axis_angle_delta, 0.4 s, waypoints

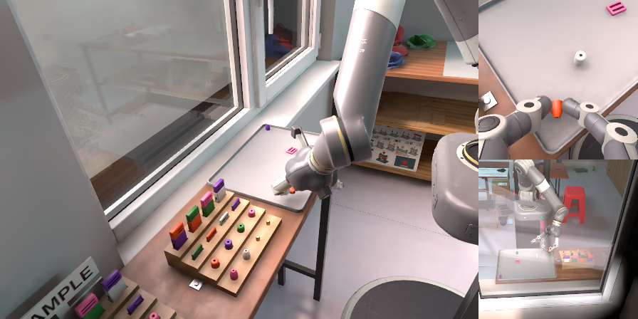R 458 98 41, 45 -39 -81, -69 -73 -3, 11, tips 0 -20 176, 30 115 165, 0 15 178, -30 118 163. Camera 271 692 552, 40 -72 -56, -90 -44 -8

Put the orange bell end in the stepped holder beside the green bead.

position: 0.4 -0.3 0.4; rotation: 0.67 0.66 -0.35 15.2; gripper: 0.4; thumb: 0.0 0.2 -0.1; index: 0.0 0.5 -0.5; middle: 0.0 -0.4 -0.1; ring: 0.0 0.2 -0.2
